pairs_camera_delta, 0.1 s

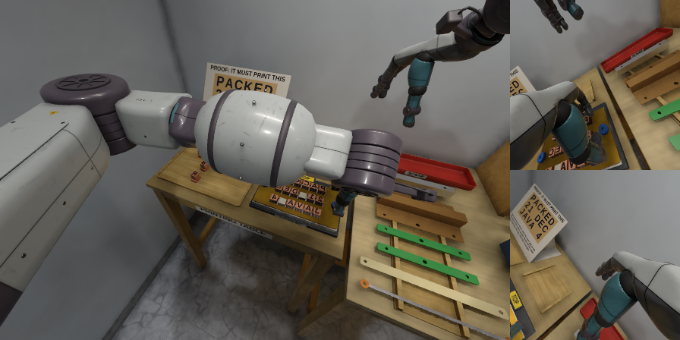R 343 -163 491, 0 70 71, -5 -71 70, 119, tips 21 -14 152, 30 130 154, 6 130 154. L 214 72 520, 0 70 72, -29 68 -67, 23, tips 25 -26 133, 25 -87 135, 9 -53 88. Base. Head -3 46. Camera 492, 0 -70 -72

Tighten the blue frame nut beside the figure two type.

R: position x=+0 y=+0 z=+0 thumb thumb_x=+0 thumb_y=+0 thumb_z=+0 index index_x=+0 index_y=+0 index_z=+0 middle middle_x=+0 middle_y=+0 middle_z=+0 | L: position x=-14 y=-20 z=-11 rotation rx=+0.0 ry=+0.2 rz=+0.2 grip=+3 thumb thumb_x=-1 thumb_y=+1 thumb_z=+1 index index_x=+0 index_y=-4 index_z=+0 middle middle_x=+0 middle_y=-1 middle_z=+4 | base forward=+0 left=+0 turn_left=+0.0
